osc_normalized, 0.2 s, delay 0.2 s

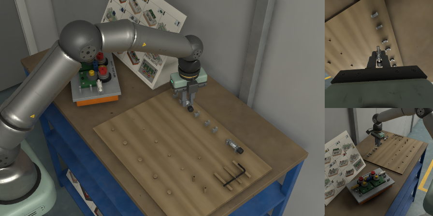R 630 -98 82, 1 0 -100, 95 -32 1, 15. Base. Camera -40 -836 1040, 43 56 -71, 80 -61 0

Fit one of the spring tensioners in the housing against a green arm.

[-0.088, 0.279, 0.056, -0.005, -0.005, -0.246, 0.88, 0.000, 0.000, 0.000]
